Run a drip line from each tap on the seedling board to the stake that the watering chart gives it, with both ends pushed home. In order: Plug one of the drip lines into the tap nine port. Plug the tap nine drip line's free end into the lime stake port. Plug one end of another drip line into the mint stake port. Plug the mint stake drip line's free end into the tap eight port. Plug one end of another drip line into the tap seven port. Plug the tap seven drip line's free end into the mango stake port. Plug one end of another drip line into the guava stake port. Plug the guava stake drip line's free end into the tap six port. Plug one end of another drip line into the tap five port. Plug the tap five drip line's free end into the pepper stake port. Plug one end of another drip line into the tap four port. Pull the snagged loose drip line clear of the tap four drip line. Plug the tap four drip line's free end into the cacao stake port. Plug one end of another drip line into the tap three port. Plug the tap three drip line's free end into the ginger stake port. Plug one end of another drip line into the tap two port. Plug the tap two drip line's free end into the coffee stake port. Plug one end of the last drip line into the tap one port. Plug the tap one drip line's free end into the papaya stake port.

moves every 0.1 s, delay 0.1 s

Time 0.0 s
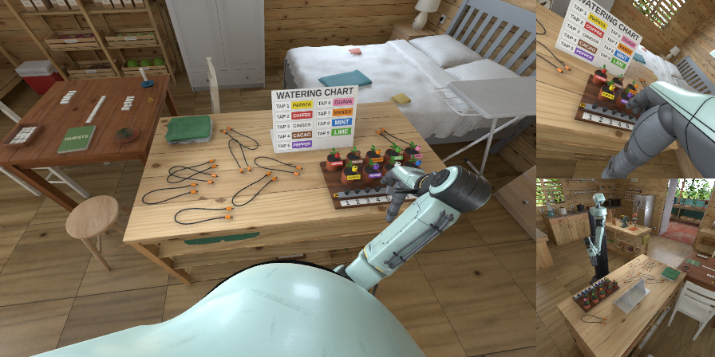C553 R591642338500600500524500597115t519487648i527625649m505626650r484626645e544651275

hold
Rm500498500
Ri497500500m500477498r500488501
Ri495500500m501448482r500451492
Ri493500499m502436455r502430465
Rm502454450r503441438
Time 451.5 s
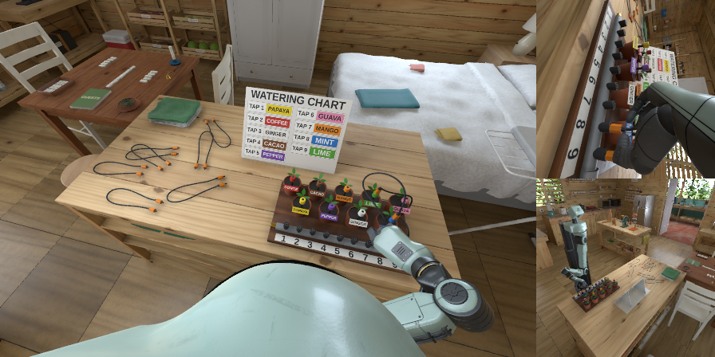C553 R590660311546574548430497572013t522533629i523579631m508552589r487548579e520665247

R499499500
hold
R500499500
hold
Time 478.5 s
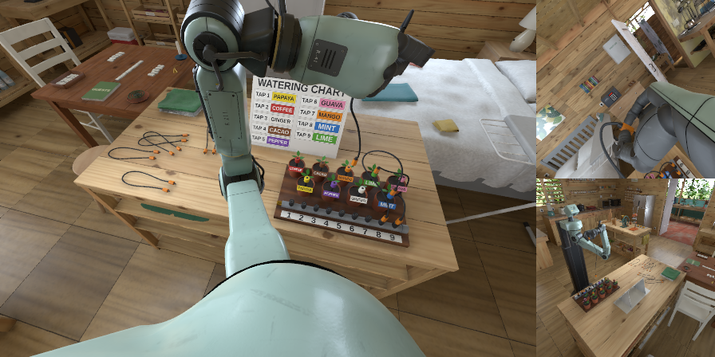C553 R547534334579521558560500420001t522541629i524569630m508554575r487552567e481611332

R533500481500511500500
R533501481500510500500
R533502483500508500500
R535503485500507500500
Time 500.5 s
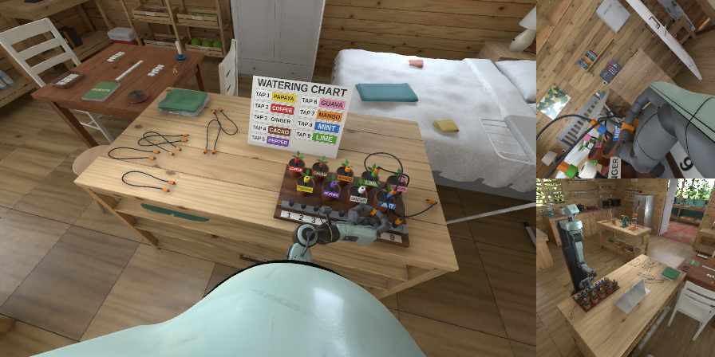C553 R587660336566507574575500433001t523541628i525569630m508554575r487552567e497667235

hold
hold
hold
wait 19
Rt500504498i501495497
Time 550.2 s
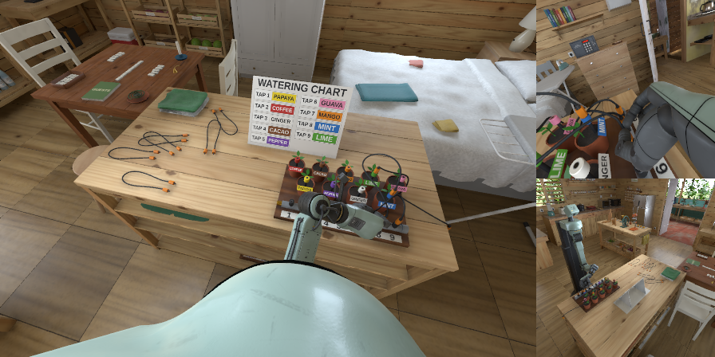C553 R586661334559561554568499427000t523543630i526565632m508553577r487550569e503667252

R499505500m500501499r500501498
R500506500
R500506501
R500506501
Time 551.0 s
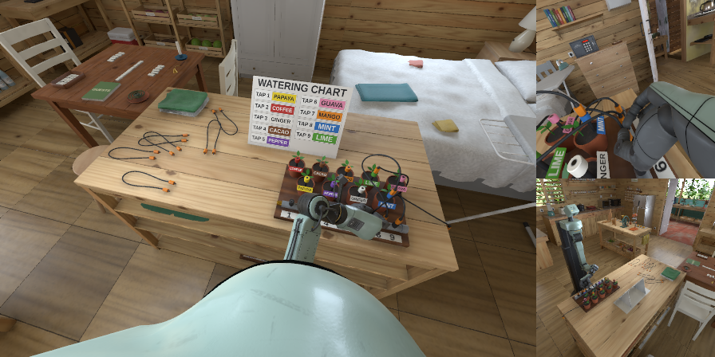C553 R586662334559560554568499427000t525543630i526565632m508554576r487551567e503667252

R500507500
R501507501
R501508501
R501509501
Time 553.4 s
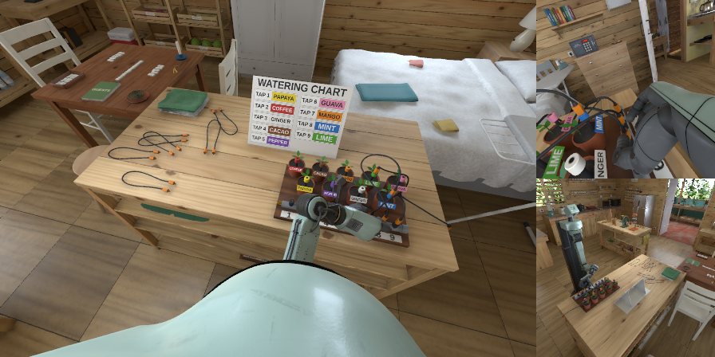C553 R584662333559561553568499427014t522533629i523580630m508552589r487548580e503667251

R490496492
R489495491
R488495490
R490496492
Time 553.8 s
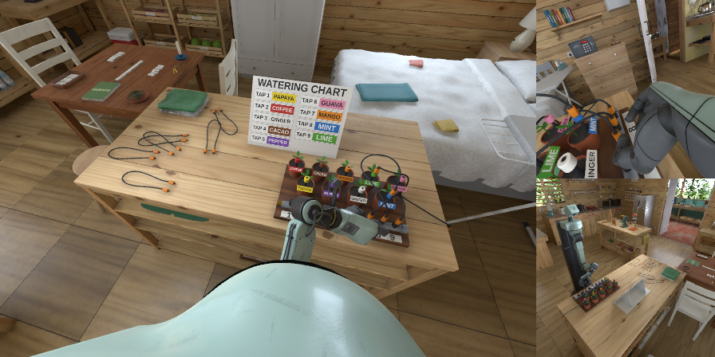C553 R580660329559561553568499427013t522533629i523580630m508552589r487548580e501667247

R493497493
R495498495
R497499497
hold
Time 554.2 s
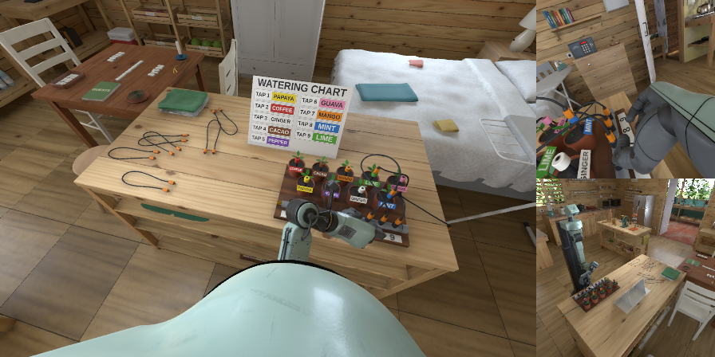C553 R576659326559561553568499427013t522533629i523580630m508552589r487548580e500667244

hold
hold
R502495498499498501500t500499500i500501500
R506489495497496501500
R510483492496493502500
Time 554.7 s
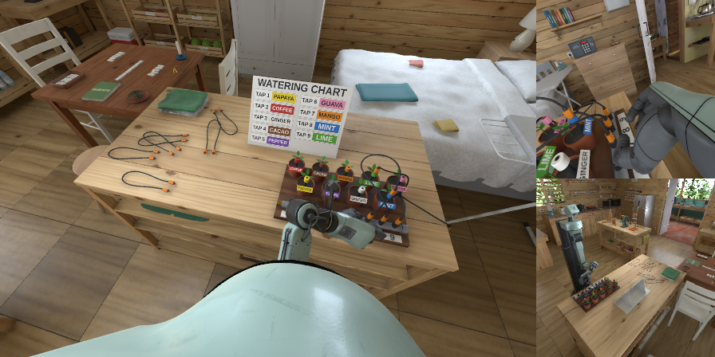C553 R577658326558562554569499428014t522533629i523580630m508552589r487548580e500667244

R514479490496490503500
R520476488494488502500
R525475487491487501500
R528478488489487501500
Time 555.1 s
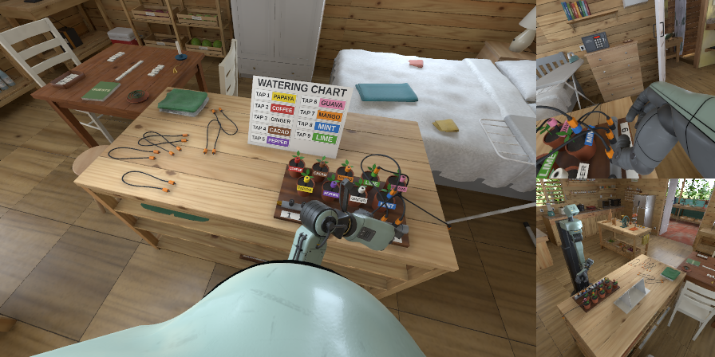C553 R583650322547568557579496439015t522532628i523581631m508553590r487548580e501667245

R530484491489488500500
R532489493488488499500
R532492494488488498500
R531493495488489497500
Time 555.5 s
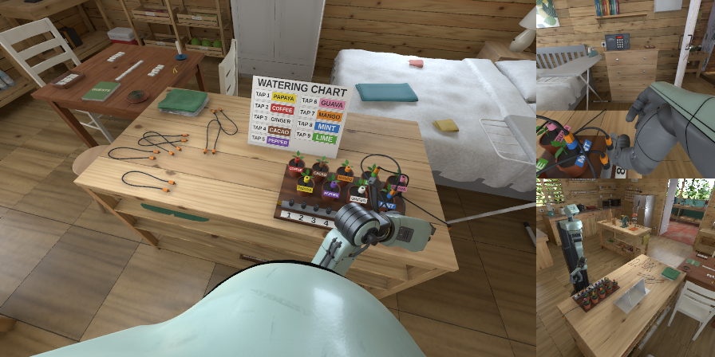C553 R596642317535578552590488457015t522532628i523581631m508553590r487548580e508667253

R530494496488489497500
R529495497488488498500
R527496497489488497500
R526497499489487497500
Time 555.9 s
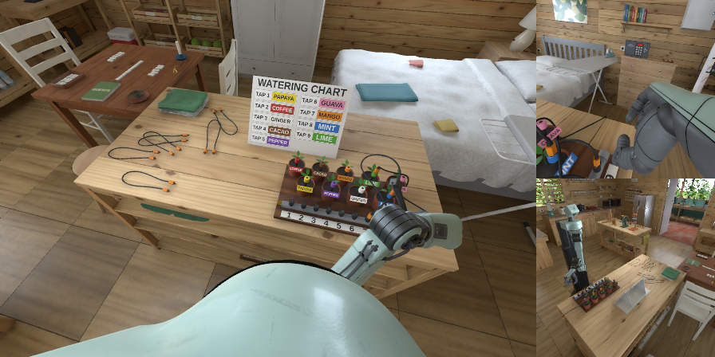C553 R609640315529585543595479478015t522532628i523581631m508553590r487548580e519664258

R525497500489487497500
R524499502490487498500
R524501504490487498500
R523501506490487498500
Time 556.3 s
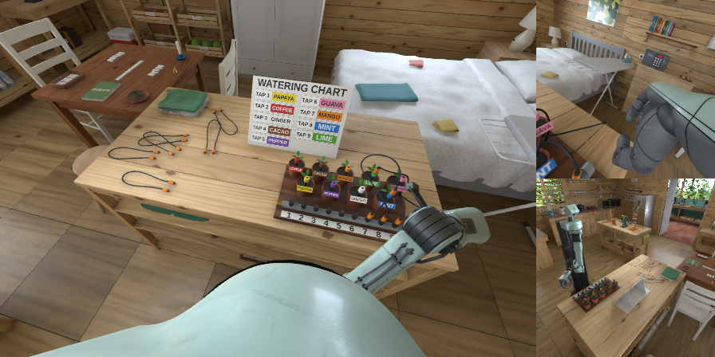C553 R620639315524591534597474502015t522532628i523581631m508553590r487548580e529661261

R522502507491486498500
R521503508491486499500
R520503508491486499500
R521503508492485498500
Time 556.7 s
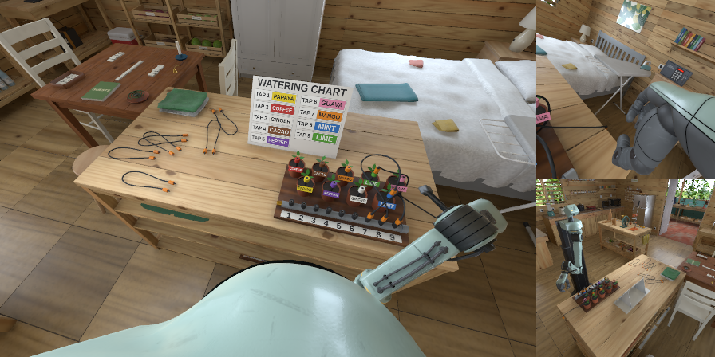C553 R630640318519595524593474526015t522532628i523581631m508553590r487548580e539657264

R521503508493485498500
R520502508493485499500
R520503508493485499500
R521504509494485499500
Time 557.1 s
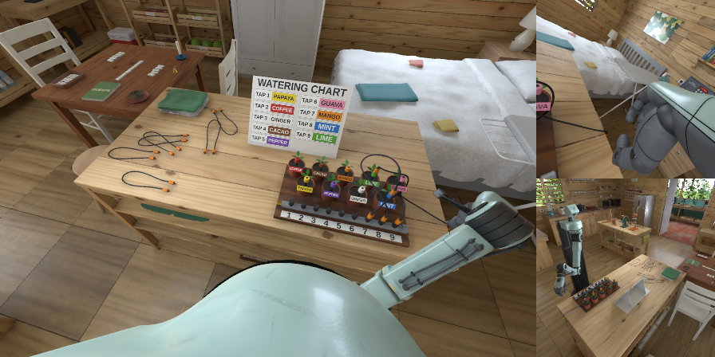C553 R639641321516597516583478550015t522532628i523581631m508553590r487548580e549652266

R521505510494484499500
R520506509495484499500
R519507508495484500500
R518509508495484500500
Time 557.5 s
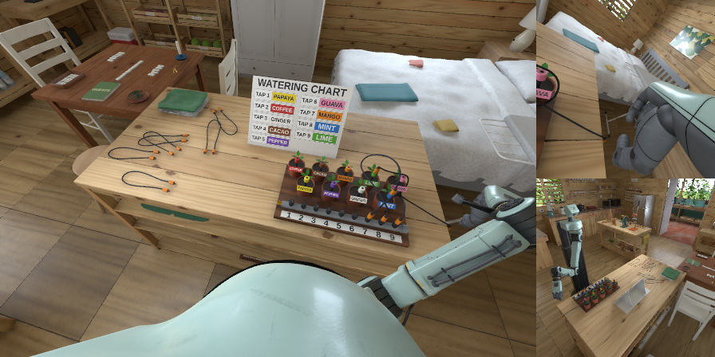C553 R648644325514598510568483571015t522532628i523581631m508553590r487548580e559645267

R518511508496484501500
R518512508497484503500
R517512508498484504500
R515512508498486505500
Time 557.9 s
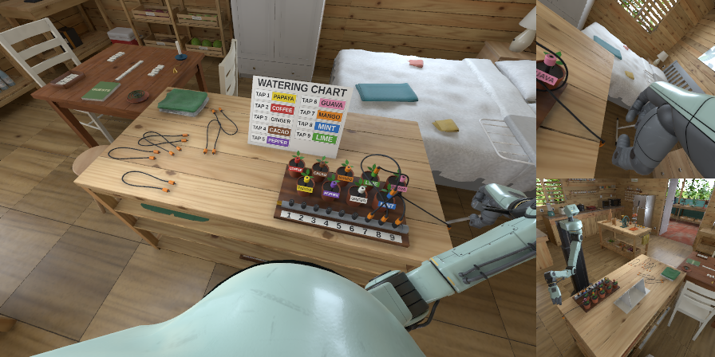C553 R656648329509599506548490587015t522532628i523581631m508553590r487548580e569636269

R514511507498488507500
R512509506499490507500
R510507505499492507500
R507505504499494507500
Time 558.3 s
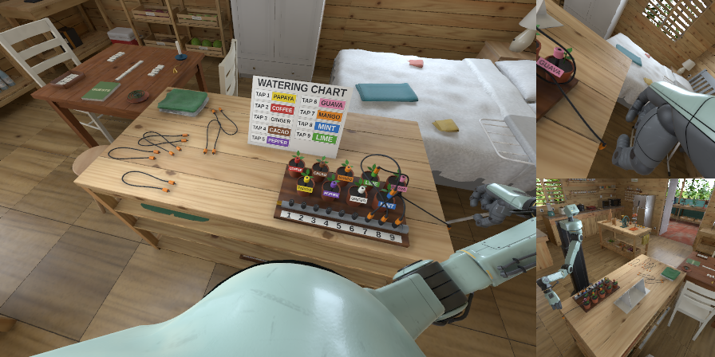C553 R662653332498600504531497595015t522532628i523581631m508553590r487548580e580622271

R505503503499495506500
R503502502
hold
R500500500500500500500
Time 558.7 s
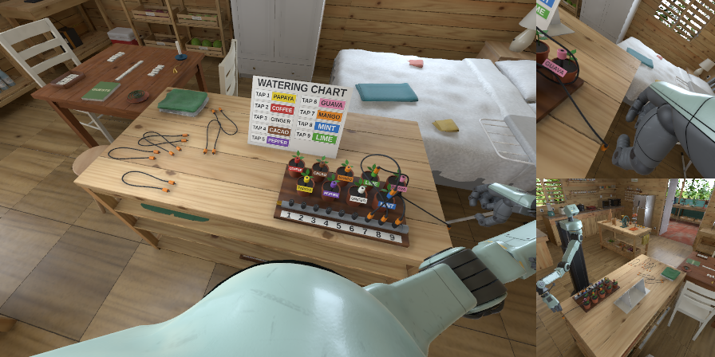C553 R664655333489599502523501597015t522532628i523581631m508553590r487548580e587610272

hold
R500500500
R500502500
R500508500e500508500
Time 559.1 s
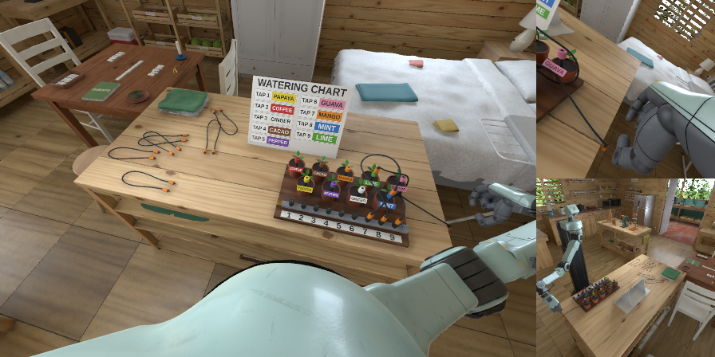C553 R664655333489599502523501597015t522532628i523581631m508553590r487548580e587610273

R500515500e500516500
R500522500e500521500
R500526500e499522500
R500523500e499521500
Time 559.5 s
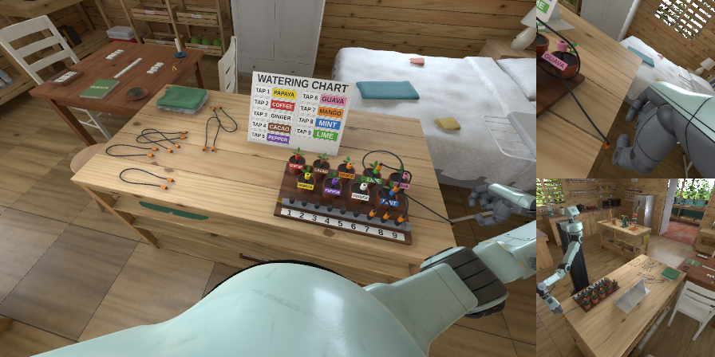C553 R664656333489599502523501597015t522532628i523581631m508553590r487548580e587610273

R499520500e500520500
R499518500e500519500
R500518500e500519500
R500519500e500520500
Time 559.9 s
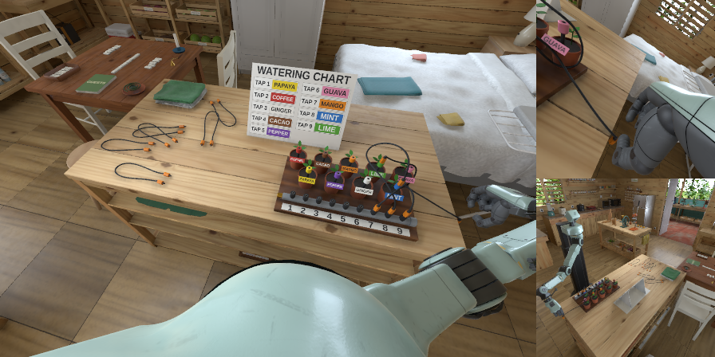C553 R664657333489599502523501597015t522532628i523581631m508553590r487548580e587610272

R500516500e500519500
R500509500e501515501
hold
hold
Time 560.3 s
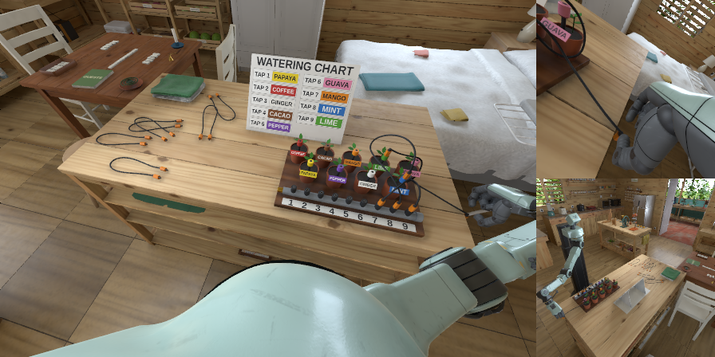C553 R664655333489599502523501597015t522532628i523581631m508553590r487548580e587610272

hold
hold
hold
R500501500
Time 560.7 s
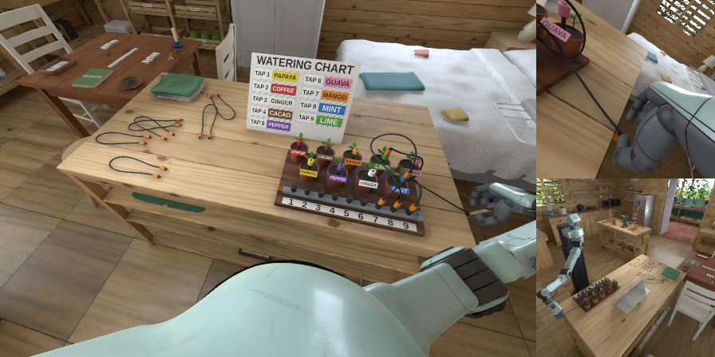C553 R664655333489599502523501597015t522532628i523581631m508553590r487548580e587610273

R500502501
R500504501500500499500
R501505501499500498500
R501505501499500498500
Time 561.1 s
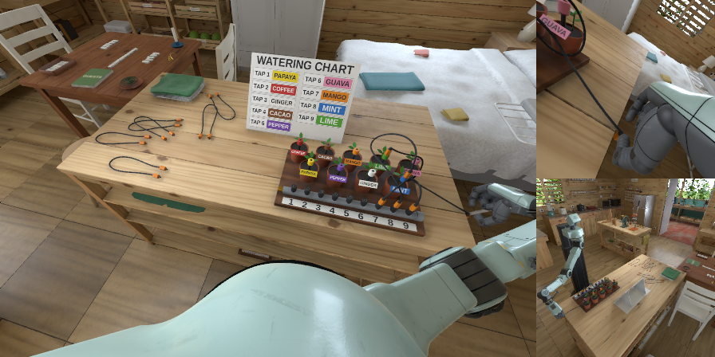C553 R665656333490599502523501597015t522532628i523581631m508553590r487548580e587610273

R501505502500500498500
R500505502
R500505501500500499500
R501505501499500498500
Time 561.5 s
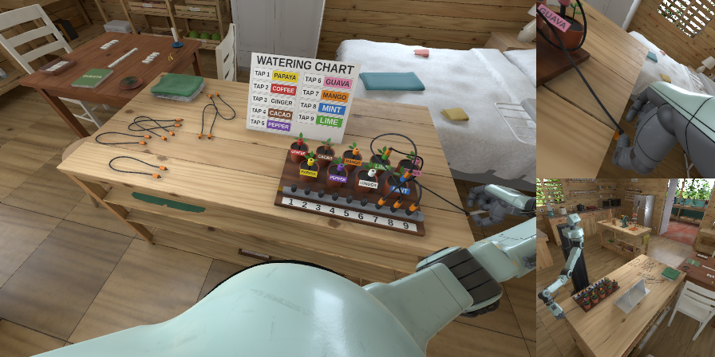C553 R665658334492600501523501597015t522532628i523581631m508553590r487548580e586611273

R501505501
R500505501
R500506501500500499500
R500506500
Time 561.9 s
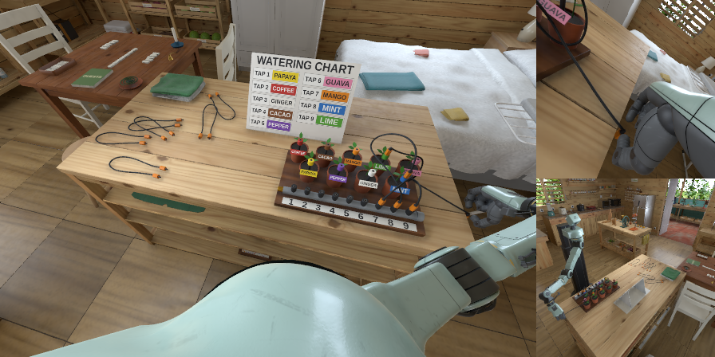C553 R666661334494600500523501597015t522532628i523581631m508553590r487548580e585612273

R500505500
R501505500
R500505500
R500505500
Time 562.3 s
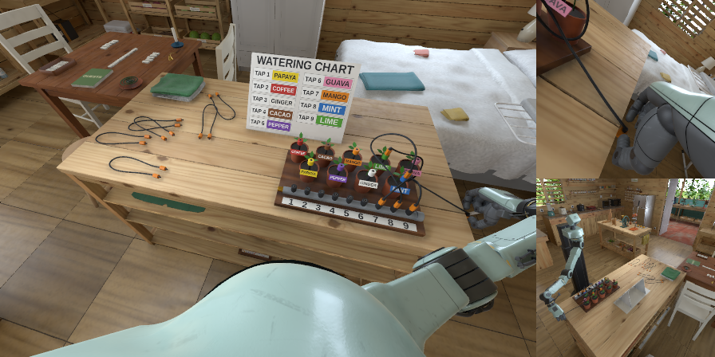C553 R666663335495600500523501597015t522532628i523581631m508553590r487548580e585613273

R500506500
R500506500
R500506500
R500505500
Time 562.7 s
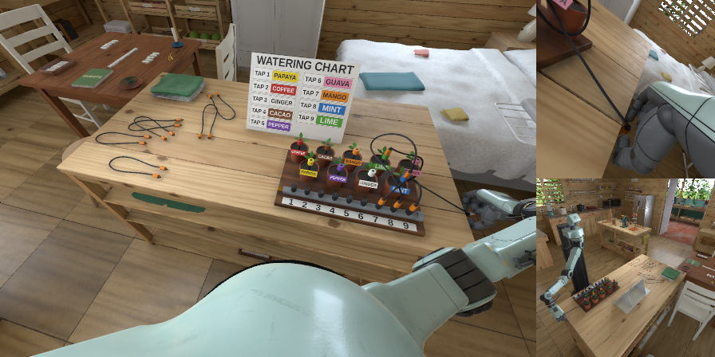C553 R666666335495600500523501597015t522532628i523581631m508553590r487548580e585613273

R500504500
R500503500
R500502500
R500501500
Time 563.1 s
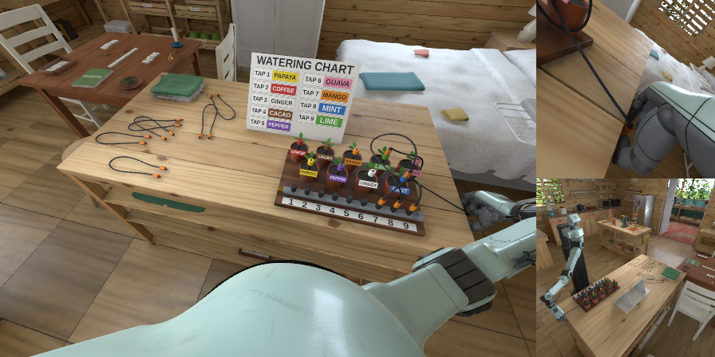C553 R666668335495600500523501597015t522532628i523581631m508553590r487548580e585613273

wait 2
R500499500t500502500i500498500
Rt500505500i500495500
R500499500
Ri500495500
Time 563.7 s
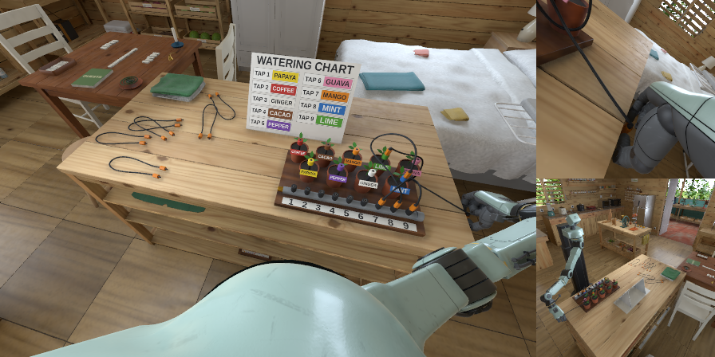C553 R666668335495600500523501597010t522535629i523578631m508553590r487548580e585613273

Ri501495500
Rt500501500i501495500
Rt500502500i501495500
Rt500503500i500495500
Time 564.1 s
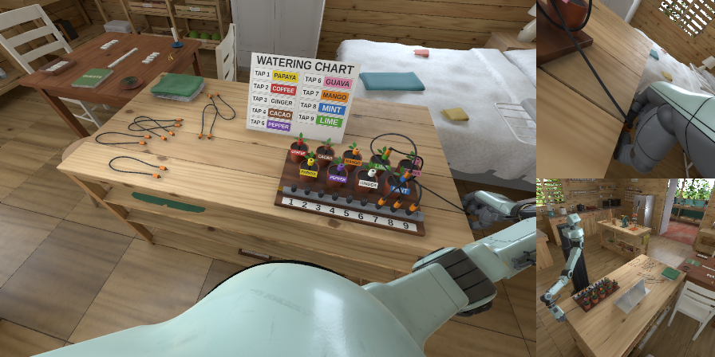C553 R666668335495600500523501597005t522538629i524572631m508553590r487548580e585613273

Rt500503500i500495500
Rt500500499i500499499
Rt501503498i501497497m500500498r500500498
Rt501506497i501494496m500500496r500500496
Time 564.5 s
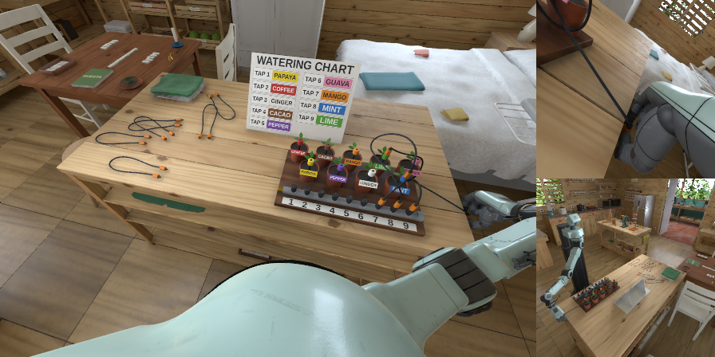C553 R666668335495600500523501597003t522539629i524569631m508553589r487548580e585613273

hold
Rt501507498i501493498m500500496r500500496
Rm500500496r500500497
Ri501493497m500500496r500500497
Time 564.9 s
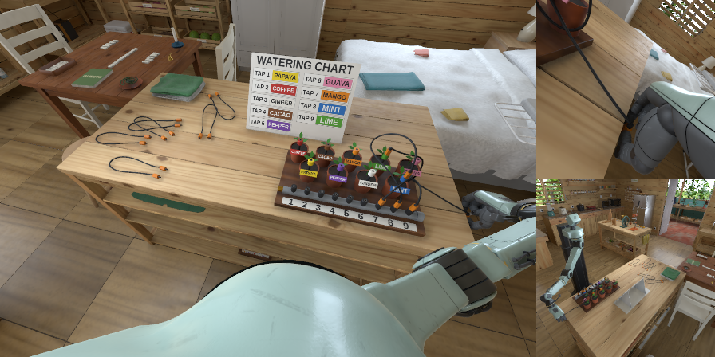C553 R666668335495600500523501597001t522540628i525568630m508553584r487548575e585613273

Rt501507497m500500496r500501497
R500499500
R500498499m500500496r500501497
R500497500
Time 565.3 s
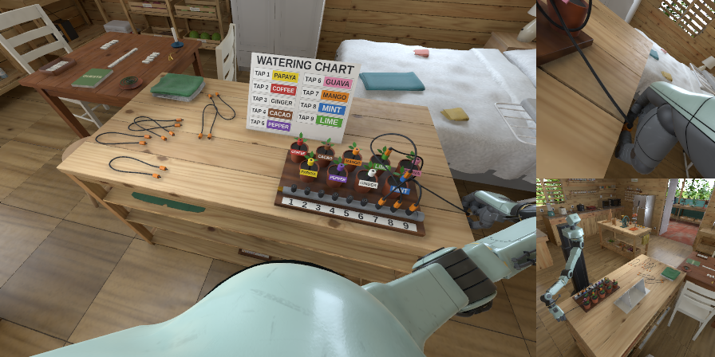C553 R666667335495600500523501597001t522540628i524568631m508553580r487549571e585613273

R500497500m500501497r500501497
R501495500501500501500
R501494500
R501492500500501502500r499502499
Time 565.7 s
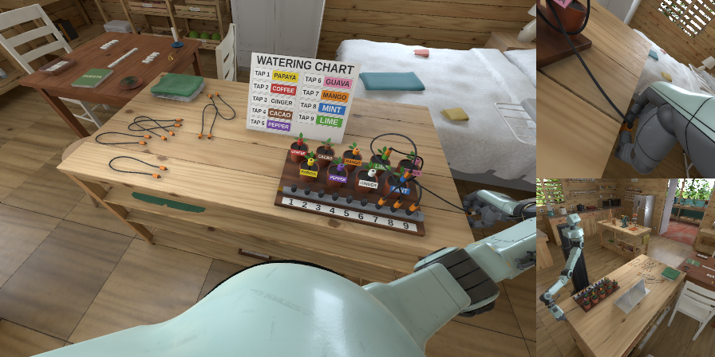C553 R666666334494600501524500597001t522540628i524568631m508554576r487550568e585612273

R499492500500500502500
R499492500501500502500
R499492500501500503500
R499492500501500503500
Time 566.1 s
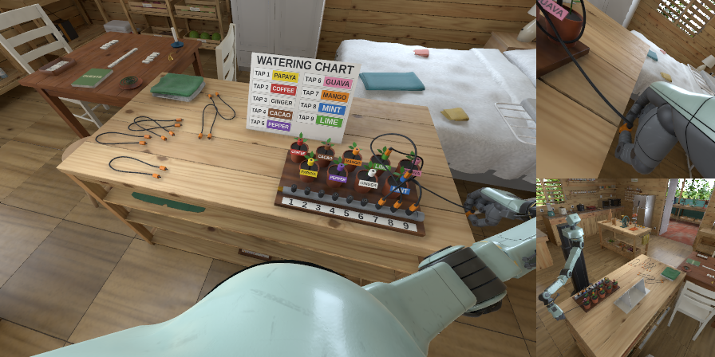C553 R666662334491600502524500597001t522540628i524568631m508554576r486552567e587610273

R498493500501500503500
R496494501501500504500
R495495502501500503500
R494497501500500503500
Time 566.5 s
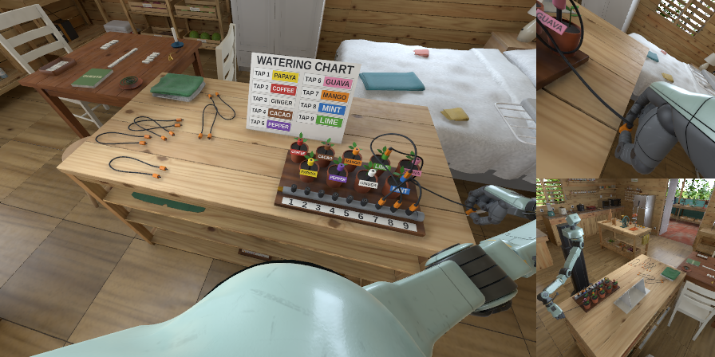C553 R665659335486599504524500597001t522540628i524568631m508554576r486552567e588607273

R493499501
R493500502500500501500
R492501502501500501500
R491501502
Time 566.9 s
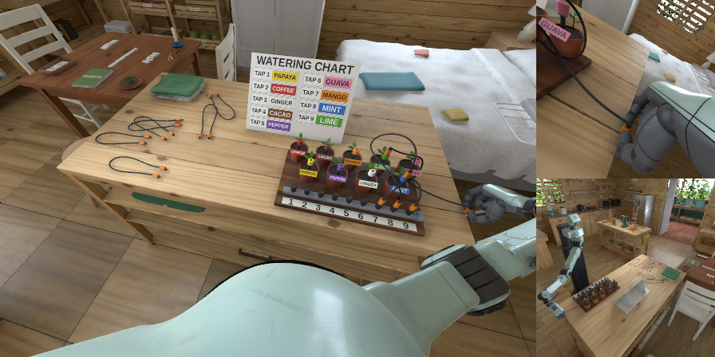C553 R662659336484599504524500597002t521540628i524568631m508554576r486552567e587609273

R493500502
R494500502
R496501502
R497501501
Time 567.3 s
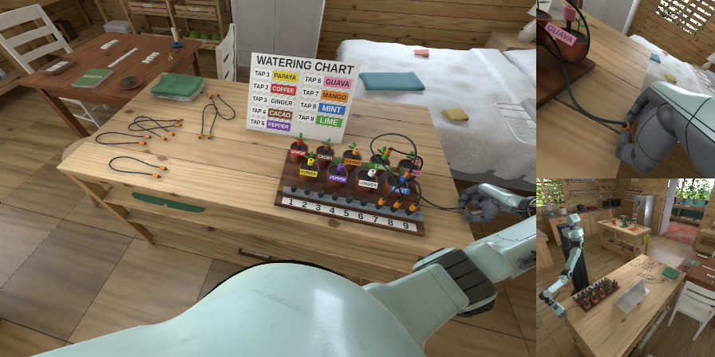C553 R659659336483598504524500597001t521540628i524568631m508554576r486552567e585613273

R498500500
Rt502507498i501493497m500500499
hold
hold
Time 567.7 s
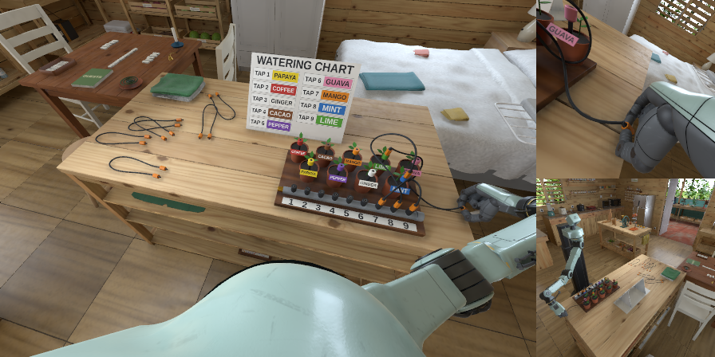C553 R658659336483598504524500597000t522543627i525566630m508554576r486552567e584614273

R500497500500501498500t502508498i502492496
R498493500500502496500t502512495i503488493m500500501r500499501
R496490499499504493500t502513494i503487492
R496486499499506491500t502513494i500486492
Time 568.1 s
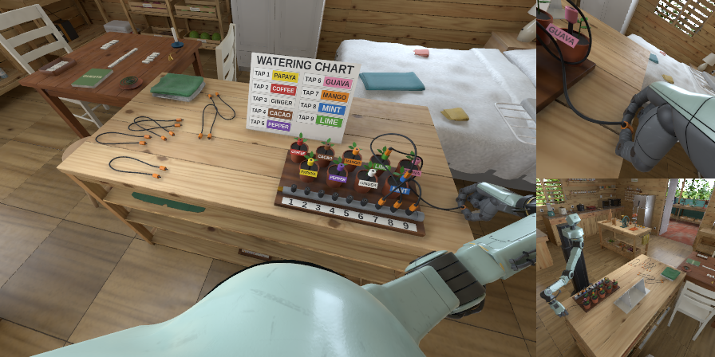C553 R658657336487599504526499596000t522544628i530565630m508554576r486551568e583617273

R494481499499508491500r500501500
R493476499499510490500t504513494m500500499
R492474498499512491500
R492474497499513492500
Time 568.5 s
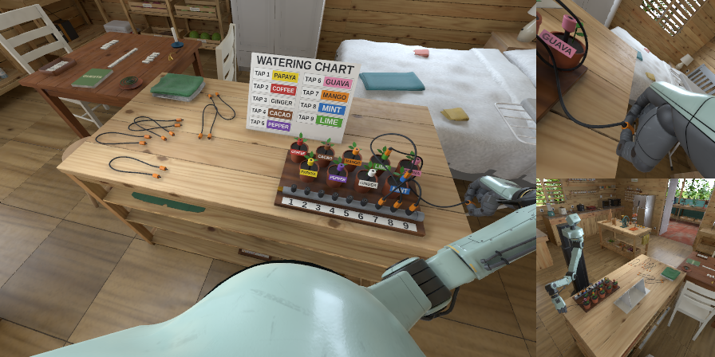C553 R656648336503600504539495592000t521544628i525565631m508554576r486552568e575627273

R491473496500514493500
R490473495501515493500
R490473495502515494500
R490473495502515495500
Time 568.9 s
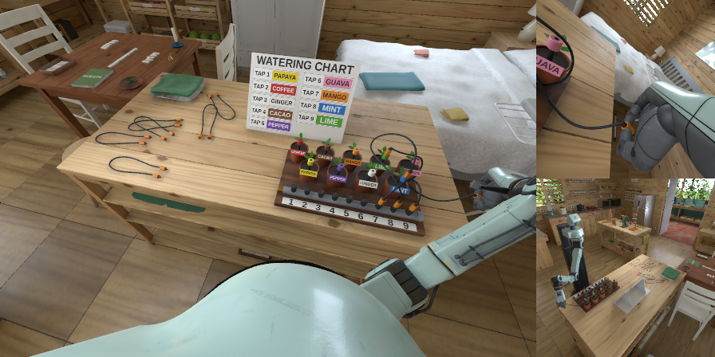C553 R653636333515599503558488581000t522544628i525565631m508554575r486552568e568634274

R490474496503515496500
R491475496504515496500
R491475496505515496500
R491475495506515497500
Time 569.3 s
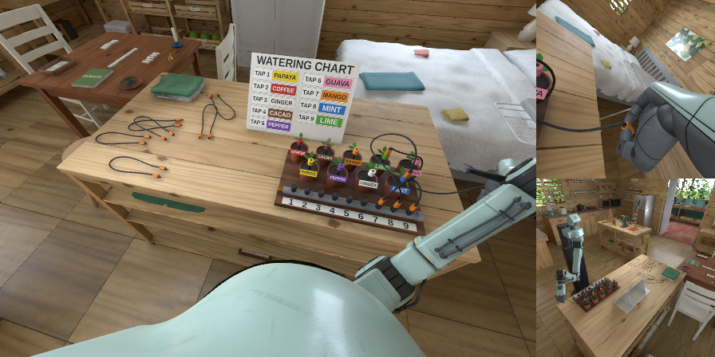C553 R649624331523597505574479564000t522544628i525565631m508554575r486552568e564637277

R490476495506515497500
R490477495507515497500
R487479497508514497500
R485480497508513497500
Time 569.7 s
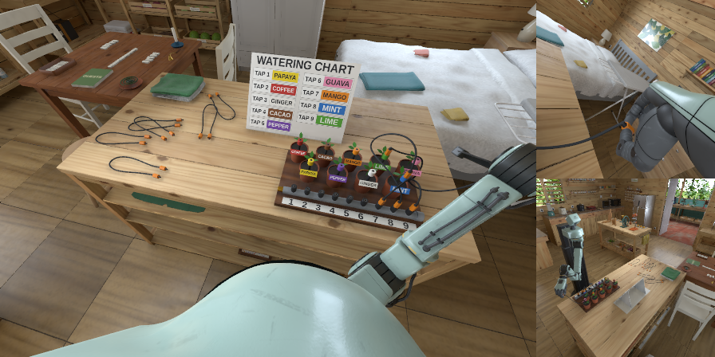C553 R644613329530595510585469543000t522544628i525565631m508554575r486552568e561639279

R483482498509513497500
R482483498510513498500
R480483498510512498500
R480483498510511498500
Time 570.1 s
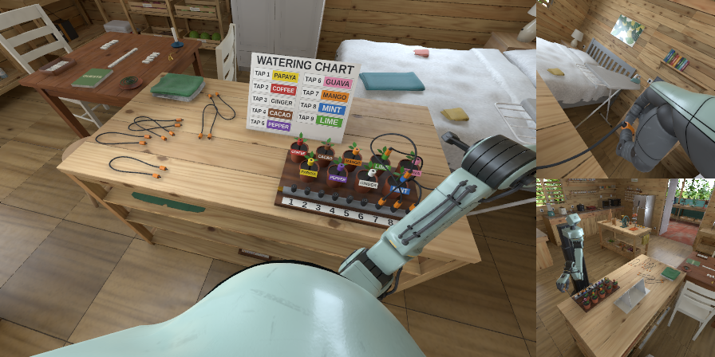C553 R637605327537591518589460520000t522544628i525565631m508554575r486552568e556641282

R480484498511511498500
R480484499512511498500
R480484499512511498500
R479484499512510499500
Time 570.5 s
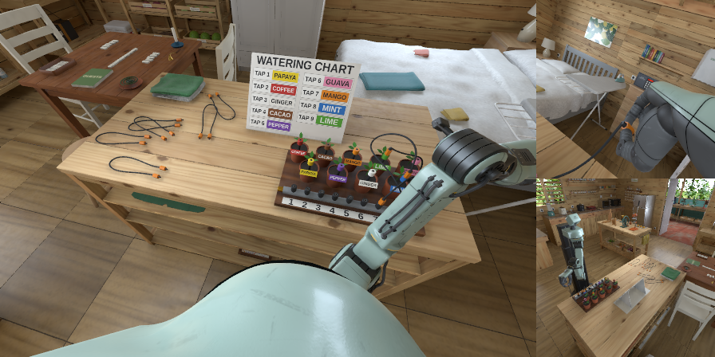C553 R628597327544586527589455497000t522544628i525565631m508554575r486552568e551642286

R480485499512510499500
R481486499513510499500
R480487500513509499500
R479487500513508499500
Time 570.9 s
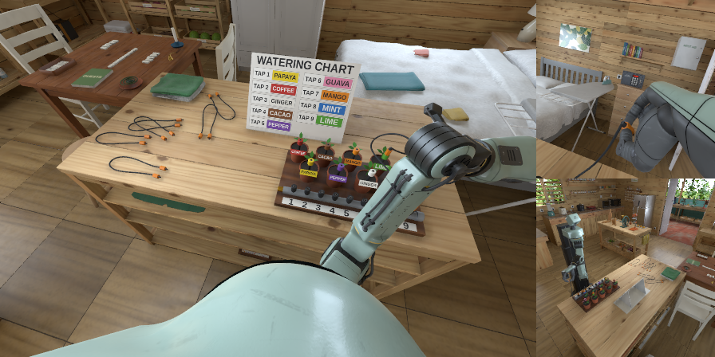C553 R619590326551578537586456474000t522544628i525565631m508554575r486552568e546643290

R478489500513508500500
R476492502514508500500
R474496504514508501500
R472498505514508502500
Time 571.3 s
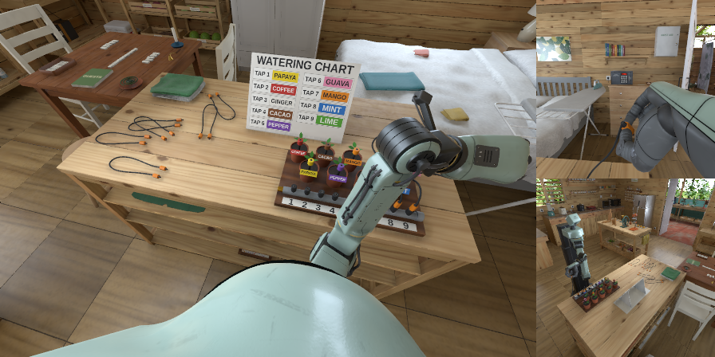C553 R609586327557568546581463455000t522544628i525565631m508554575r486552568e539644295

R471499505514508502500
R471500507514507502500
R470501508514507502500
R468501507514507503500t504513495i503486491
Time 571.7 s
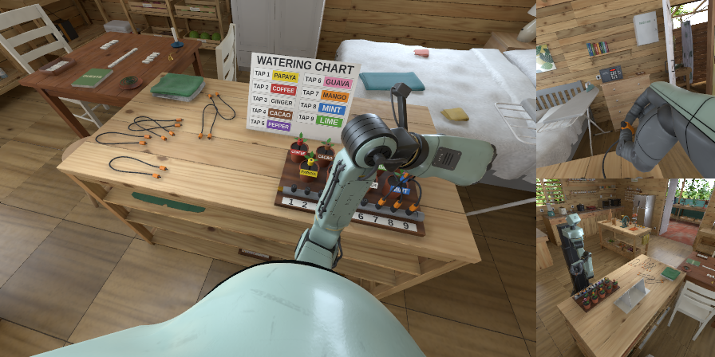C553 R596585329561558554576477439000t522544628i525565631m508554575r486552568e530645299

R466501508514507503500
R464502510514507503500t502514494
R464506513512505503500
R466512516509502502500
